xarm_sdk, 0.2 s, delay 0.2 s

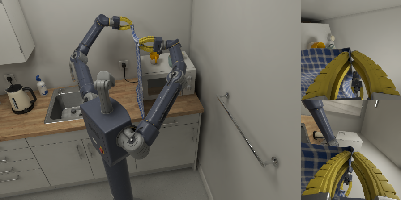R 458 289 1528, -80 58 13, 10 -8 99, 0. L 627 620 1532, 85 -48 -21, 18 -11 98, 1. Camera -364 -940 2176, 46 64 -61, 79 -61 -5
right.set_servo_cartesian([458.1, 289.4, 1528.2, 82.6, 0.6, -125.9])
right.set_gripper_position(4)
left.set_servo_cartesian([626.7, 619.7, 1531.7, 101.9, -0.3, 60.7])
left.set_gripper_position(6)

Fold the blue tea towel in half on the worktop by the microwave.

right.set_servo_cartesian([456.4, 286.2, 1548.4, 82.6, 0.6, -126.0])
right.set_gripper_position(2)
left.set_servo_cartesian([631.3, 625.9, 1552.1, 101.8, -0.3, 60.7])
left.set_gripper_position(5)
